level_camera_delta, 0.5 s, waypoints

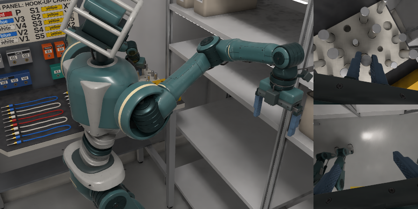R 336 570 796, 0 100 0, 59 0 -81, 110. L -116 881 1717, 11 91 41, 96 0 -28, 20. Base. Camera 936, 0 54 84, 100 1 0

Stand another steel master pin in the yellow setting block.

R500500500 L531434467500500500480 B500500500
